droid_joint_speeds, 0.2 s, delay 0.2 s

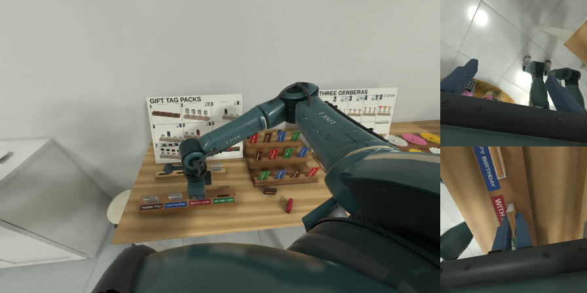R joints 89 33 -110 114 -99 71 15, 378 -104 56, 0 0 -100, 92 -38 0, 8. L joints 83 84 -73 120 94 -99 36, 352 378 213, 0 0 -100, 0 -100 0, 110. Torso joints 379. Base. Head -28 42. Camera 103 -39 533, 65 -35 -67, -47 -88 0

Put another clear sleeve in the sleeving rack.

[0.00, 0.00, 0.00, 0.00, 0.00, 0.00, 0.00, 0.78, 0.00, 0.00, 0.00, 0.00, 0.00, 0.00, 0.00, 0.00, 0.000, 0.000, 0.000, 0.00, 0.00, 0.00]
